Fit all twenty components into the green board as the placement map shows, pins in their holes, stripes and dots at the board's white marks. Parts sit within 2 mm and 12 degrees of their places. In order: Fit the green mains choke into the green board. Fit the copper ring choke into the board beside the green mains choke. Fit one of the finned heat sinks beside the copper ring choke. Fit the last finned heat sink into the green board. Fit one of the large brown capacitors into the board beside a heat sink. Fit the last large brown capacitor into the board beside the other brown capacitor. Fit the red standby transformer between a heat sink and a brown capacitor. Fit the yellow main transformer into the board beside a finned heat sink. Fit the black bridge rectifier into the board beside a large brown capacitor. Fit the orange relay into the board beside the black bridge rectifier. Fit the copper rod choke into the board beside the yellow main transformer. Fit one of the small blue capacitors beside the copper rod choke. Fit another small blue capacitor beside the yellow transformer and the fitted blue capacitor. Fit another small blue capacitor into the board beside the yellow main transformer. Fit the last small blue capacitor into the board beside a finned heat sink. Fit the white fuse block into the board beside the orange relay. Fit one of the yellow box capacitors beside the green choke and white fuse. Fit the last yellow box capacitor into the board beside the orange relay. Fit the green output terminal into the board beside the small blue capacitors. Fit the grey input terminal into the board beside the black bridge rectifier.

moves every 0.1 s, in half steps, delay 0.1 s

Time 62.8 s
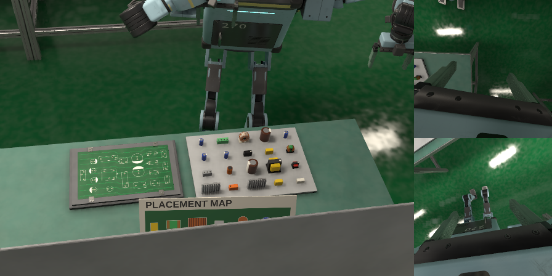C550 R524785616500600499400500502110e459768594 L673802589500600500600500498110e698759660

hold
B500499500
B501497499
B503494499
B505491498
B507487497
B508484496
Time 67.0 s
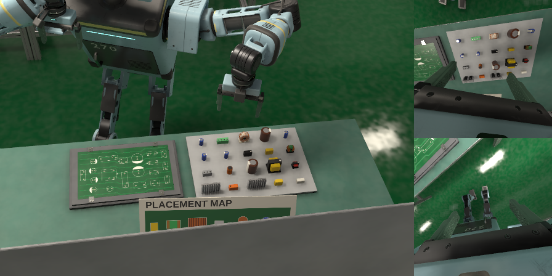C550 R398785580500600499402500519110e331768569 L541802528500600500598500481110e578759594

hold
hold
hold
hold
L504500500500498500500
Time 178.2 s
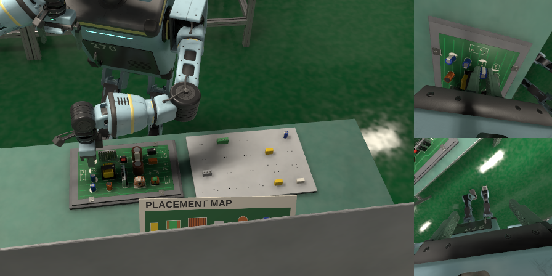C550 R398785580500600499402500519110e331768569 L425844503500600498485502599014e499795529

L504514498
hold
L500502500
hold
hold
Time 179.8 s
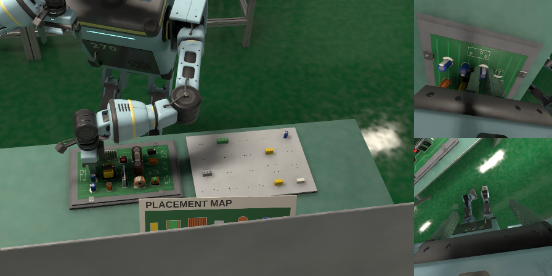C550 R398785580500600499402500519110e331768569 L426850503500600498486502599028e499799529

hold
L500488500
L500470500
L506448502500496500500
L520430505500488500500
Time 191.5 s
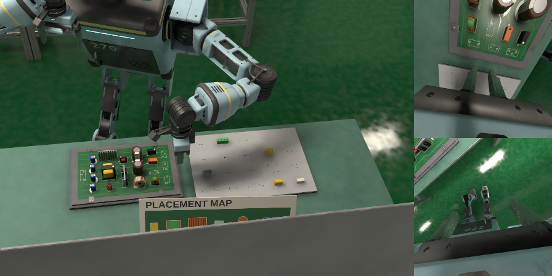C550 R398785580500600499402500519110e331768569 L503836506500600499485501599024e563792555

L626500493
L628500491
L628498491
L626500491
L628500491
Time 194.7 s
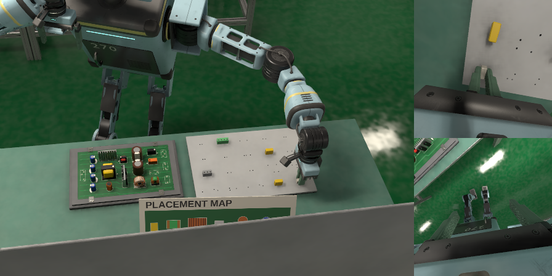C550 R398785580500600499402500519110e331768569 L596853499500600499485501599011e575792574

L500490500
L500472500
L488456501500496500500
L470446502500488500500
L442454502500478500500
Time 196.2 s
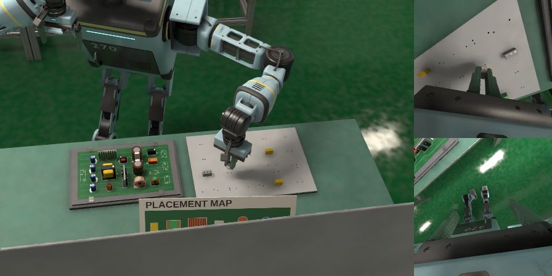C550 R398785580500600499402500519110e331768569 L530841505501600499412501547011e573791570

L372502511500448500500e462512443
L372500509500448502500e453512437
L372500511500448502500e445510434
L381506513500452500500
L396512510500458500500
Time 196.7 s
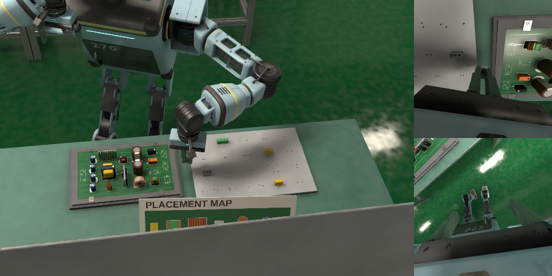C550 R398785580500600499402500519110e331768569 L496842509501600499400501502011e560794553

L422522508500468502500
L454526503500480500500
L480522501500490500500
L492512501
hold
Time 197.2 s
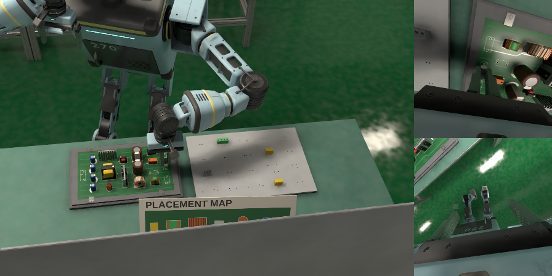C550 R398785580500600499402500519110e331768569 L484847510501600499401501485011e552797547

hold
hold
L502508500
L502514500
L500514500
L500512500
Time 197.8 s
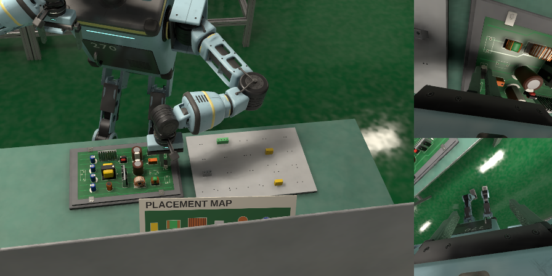C550 R398785580500600499402500519110e331768569 L484849510501600499401501485011e553798547

L500510500
L500508500
hold
L500502500
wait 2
L500502500502500500515
L500502500502500500513
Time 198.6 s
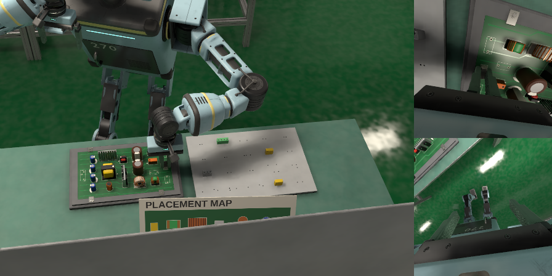C550 R398785580500600499402500519110e331768569 L484851510501600499401501485011e552799547

hold
hold
L500490500
L500470500
L512460503500506500500
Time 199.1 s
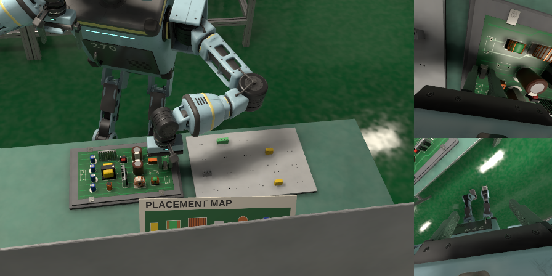C550 R398785580500600499402500519110e331768569 L484850510501600500401501485024e552798547

L533464508500516500500
L563476513500532502500
L596488519500548502500
L618498525500560500500
L626498529498564500500
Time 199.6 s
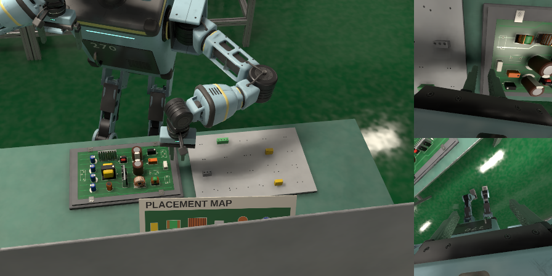C550 R398785580500600499402500519110e331768569 L501843513500600499401500514024e566794560

L631498531500566500500
L631500531500568500500
L628500529500568500500
L628498529500568500500
L632498528500568500500
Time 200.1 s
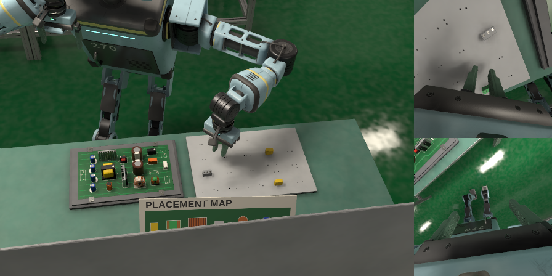C550 R398785580500600499402500519110e331768569 L536843521500600499428500569024e581788588

L500500500500500500500
hold
hold
hold
hold
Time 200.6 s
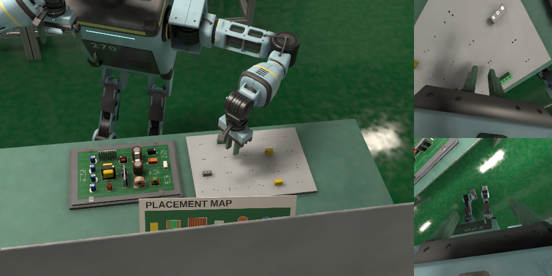C550 R398786579500600499402500519110e331768569 L539843522500600499432500573024e581788588

R500500500 L502498502
R488504495e485500511 L508492501500506500500
R473508490e466498527 L524486504500514500500
R453512485e439500549 L549490512500526500500
R440516480e430500563 L574496519500538500500
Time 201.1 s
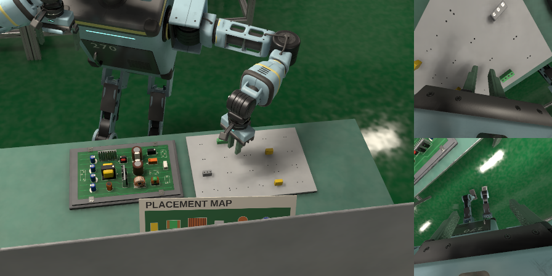C550 R394787578500600499402500519110e324768575 L543841523499600499438500578024e582786592

R449514482e444496558 L592498523500548500500
R465508487e463494543 L602500523500552500500
R483504493e482498521 L594510521500548498500
Re495496508 L575520517500538498500
L549524512500526498500
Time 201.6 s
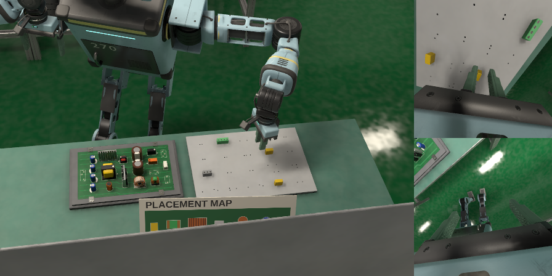C550 R384789575500600499402500519110e315767584 L567842528500600499476501597024e584782604

L525524506500514500500
L510514503500506500500
hold
L500500500
hold
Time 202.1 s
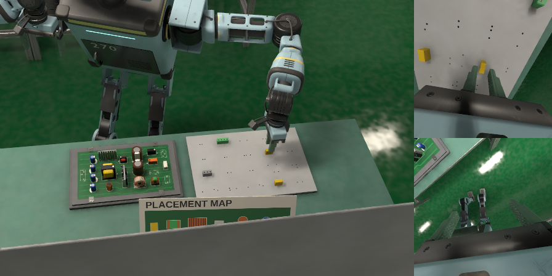C550 R384789575500600499402500519110e315767585 L572846529500600500485500599024e584782606

L500502498
L500510498
L500520498
L500526498
L500528500
L500522500
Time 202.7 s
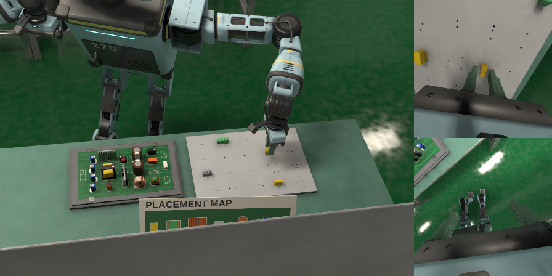C550 R384789575500600499402500519110e315767584 L572852529500600500485500599024e584782604

L500512500
hold
hold
hold
L500500500500500500476
hold
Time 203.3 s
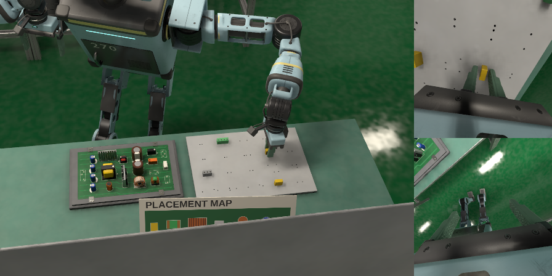C550 R384789575500600499402500519110e315767584 L572853529500600500485500599019e584782604

hold
hold
L500492500
L500476500
L492460497500504500500
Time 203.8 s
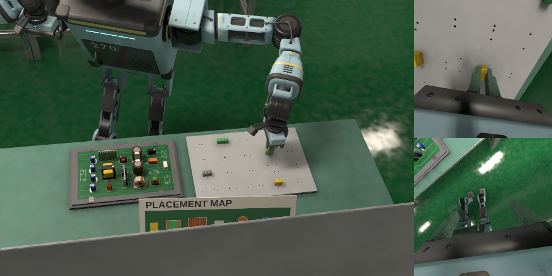C550 R384789575500600499402500519110e315767584 L572851529500600499485500599011e584782605

L475452492500512500500
L453460481500524500500
L426480469500538500500
L405498461500550500500
L393504458500556500500
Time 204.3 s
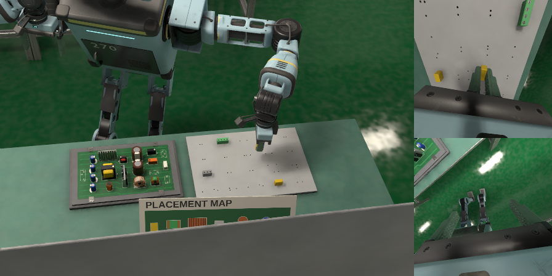C550 R384789575500600499402500519110e315767584 L557843523500600499512501599011e583785596

L386502456500560500500
L387502458500558500500
L387502458500558500500e465524410
L386502456500560500500e457518409
L388498454500560500500
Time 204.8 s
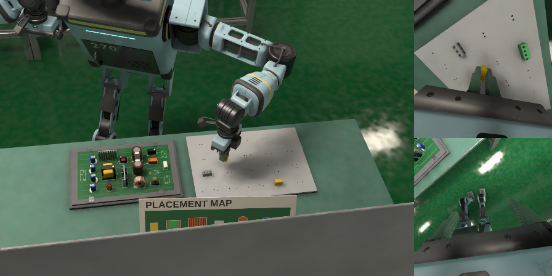C550 R384789575500600499402500519110e315767584 L526843512500600499563501577011e575792573

L386502456500560502500
L387502458500558500500
L387502458500558500500
L395504460500554500500
L411506466498546500500
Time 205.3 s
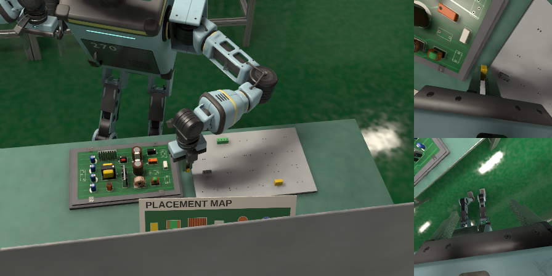C550 R384789575500600499402500519110e315767585 L496843500501600500594500533011e556797549

L436510477498534500500
L463518487498520500500
L483518493500510502500
hold
L498502500500500500500
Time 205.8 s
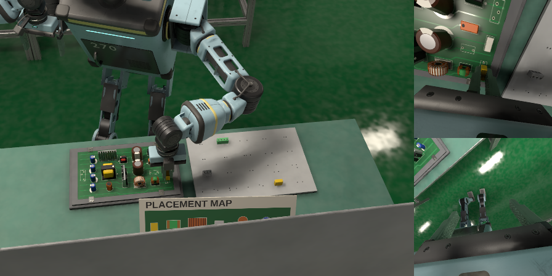C550 R384789575500600499402500519110e315767585 L487847496500600499599500515011e548799544

L500500500
hold
L500502500
L500510502
L500514502
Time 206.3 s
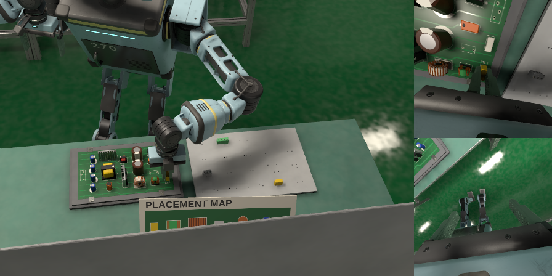C550 R384789575500600499402500519110e315767585 L486847497500600499599500515011e548800544

L500514502
L500512500
L500510500
hold
hold
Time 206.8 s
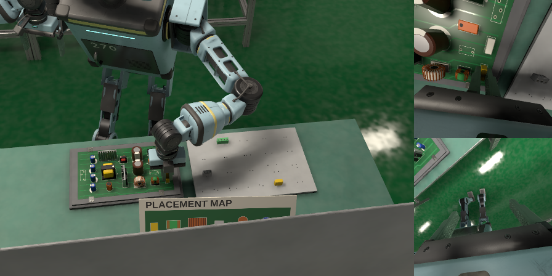C550 R384789575500600499402500519110e315767585 L486850497500600499599500515011e548801544

L500502500500500500514
L500502500500500500513
hold
hold
L500498500
L500484500e502486498
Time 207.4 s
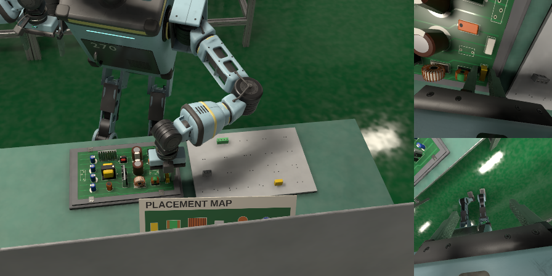C550 R384789575500600499402500519110e315767585 L486850497500600499599500515024e548801544

L502468500
L510460499500494500500
L526464500500486500500
L556480500500474500500
L584494500500460500500
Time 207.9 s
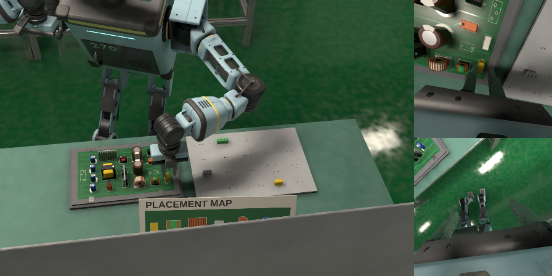C550 R384789575500600499402500519110e315767584 L490842497501600499597500523024e552796546

L604500500500448500500
L618500499500442500500
L624500501500440500500
L624500501500440500500
L622498499500440500500
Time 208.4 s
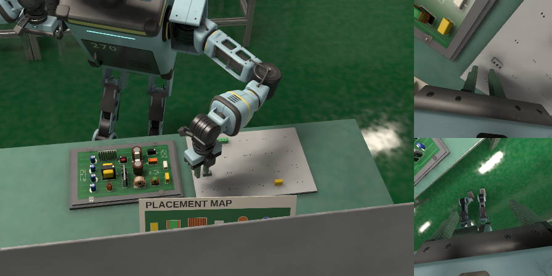C550 R384789575500600499402500519110e315767584 L520842497500600499574501567024e567795561

L624500501500438500500
L622500501500440498500
L622500499500440498500
L622500499500438500500e518486533
L620500501500442500500
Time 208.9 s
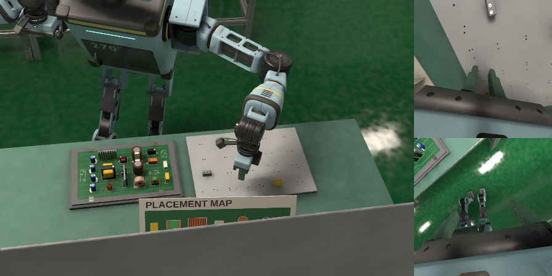C550 R384789575500600499402500519110e315767585 L554842496500600499525501597024e574792572

L606502502500448500500
L584506502500458498500
L554512500500472498500
L530518500500486498500
L512514499500494500500
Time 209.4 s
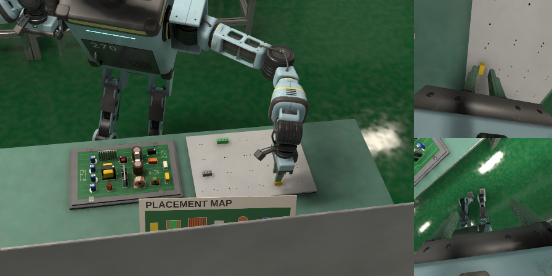C550 R384789575500600499402500519110e315767585 L576844496500600500486500599024e575792574

hold
hold
L500500500
L500502500
L500512500
L500522500
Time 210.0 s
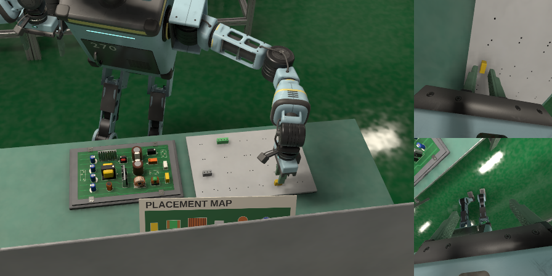C550 R384789575500600499402500519110e315767585 L577846496500600500485500599024e575792574

L500526500
L500526500
L500520500
L500514500
hold
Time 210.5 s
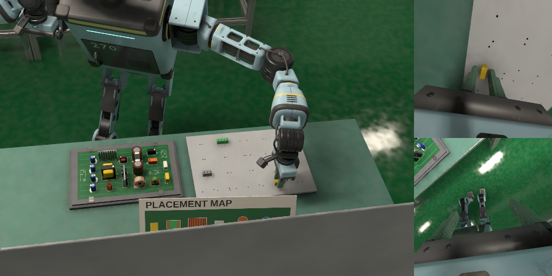C550 R384789575500600499402500519110e315767585 L577852496500600500485500599024e575793574

L500502500
hold
hold
L500500500500500500476
hold
hold
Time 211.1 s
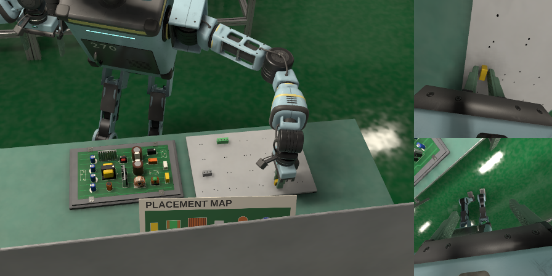C550 R384789575500600499402500519110e315767585 L577853496500600500485500599011e575793574

hold
L500490500
L498472500
L486450501
L466436502
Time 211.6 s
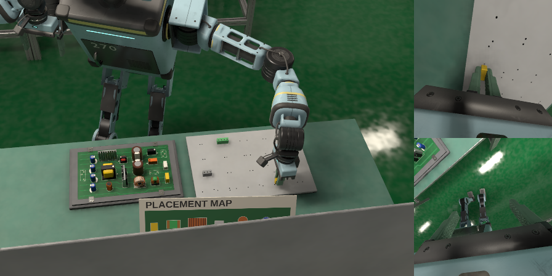C550 R384789575500600499402500519110e315767585 L576847496500600499485501599011e575792574

L438444503
L406470505500500500500
L384490506
L374500507e491500483
L368502508
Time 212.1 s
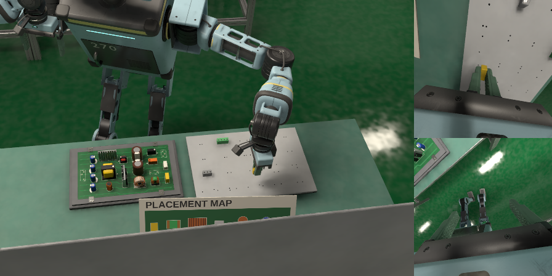C550 R384789575500600499402500519110e315767585 L551839498501600499485501599011e575791572

L368500508
L368502510
L370500507
L366500508
L368500508e449508440
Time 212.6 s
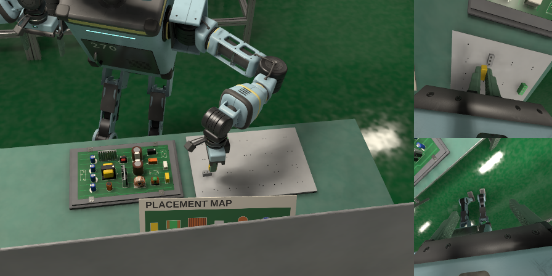C550 R384789575500600499402500519110e315767585 L515839501500600499485501599011e566795559

L370502507e441506438
L368500508e433506437
L376510509
L392524508
L418534506
